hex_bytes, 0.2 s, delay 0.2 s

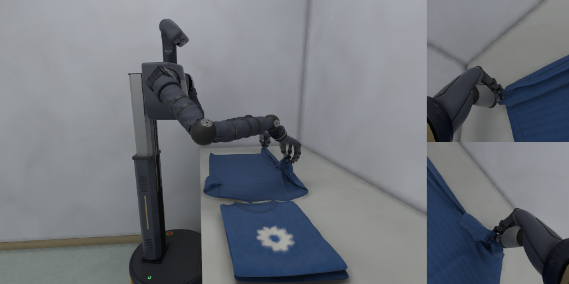R 344 323 986, 10 99 5, 90 -11 42, 0, tips 15 40 125, 22 51 126, 1 50 126, -12 47 122, -28 49 109. L 350 392 1485, 6 100 0, -99 6 -12, 0, tips 14 -37 125, 21 -50 126, 4 -51 126, -13 -47 122, -28 -49 109. Base. Camera 447, 0 23 97, 100 2 0

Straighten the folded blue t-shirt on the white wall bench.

85B70B8567638187EFFFF8008008008008008008008008008008008008008008007FD8727F287F804800FFF800800800800800800800800800800800800800800800800800800
